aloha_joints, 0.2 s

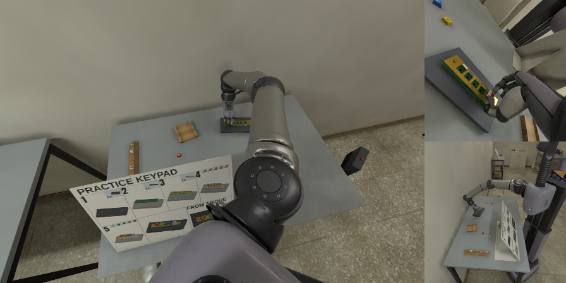R joints 81 66 56 48 -48 -92 -161, 345 -478 36, 0 0 -100, -66 75 0, 5, tips 15 26 91, 16 49 92, 5 37 56, -8 35 50. Torso joints 841. Base. Head -50 60. Camera 94 -54 677, 33 -38 -86, -76 -65 0
[1.421, 1.159, 0.980, 0.835, -0.844, -1.612, -2.812, 0.06, 0.015, 0.026, 0.091, 0.016, 0.049, 0.092, 0.005, 0.037, 0.056, -0.008, 0.035, 0.050, 0.841, 0.000, 0.000, 0.000, -0.865, 1.039]

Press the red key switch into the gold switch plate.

[1.403, 1.142, 0.979, 0.810, -0.828, -1.618, -2.812, 0.00, 0.015, 0.029, 0.090, 0.016, 0.046, 0.091, 0.005, 0.037, 0.056, -0.008, 0.035, 0.050, 0.841, 0.000, 0.000, 0.000, -0.865, 1.038]
